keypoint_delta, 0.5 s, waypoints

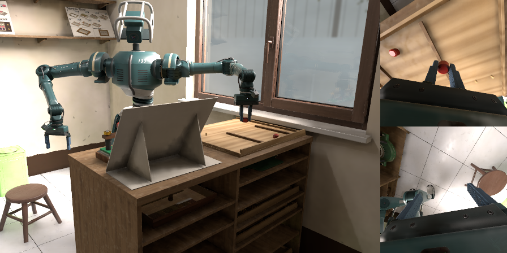R -720 561 1695, 0 100 0, -99 0 13, 110. L 276 346 1533, 1 100 0, -100 1 -9, 27. Base. Camera 1244, 0 25 97, 100 -2 0

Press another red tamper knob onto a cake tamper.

L308441489525499513469500488 B500500500
